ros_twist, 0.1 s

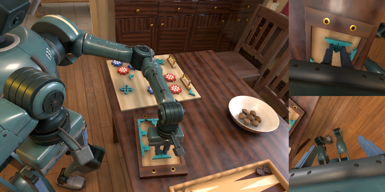R 310 -201 290, 0 0 -100, -18 -98 0, 110. L 503 41 60, -1 1 -100, -93 -37 0, 20. Base. Camera 495 -372 701, -13 72 -68, 97 25 8

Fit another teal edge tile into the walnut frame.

right_twist: {linear: {x: 0.000, y: 0.000, z: 0.000}, angular: {x: 0.00, y: 0.00, z: 0.00}}
right_gripper: {position: 0.110}
left_twist: {linear: {x: 0.014, y: -0.025, z: -0.029}, angular: {x: 0.00, y: 0.00, z: 0.00}}
left_gripper: {position: 0.014}
cmd_vel: {linear: {x: 0.000, y: 0.000}, angular: {z: 0.00}}
